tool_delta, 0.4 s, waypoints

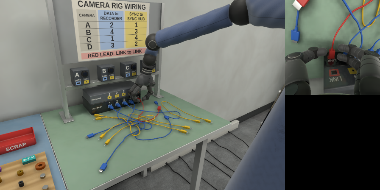R -10 464 1044, -21 98 2, -81 -16 -57, 28, tips 0 -26 159, 15 23 160, -15 24 160. Base. Camera 1296, 1 38 93, 100 -2 0

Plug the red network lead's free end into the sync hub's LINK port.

R507501492500500501500t500501499i500502499m500500501 B500500500
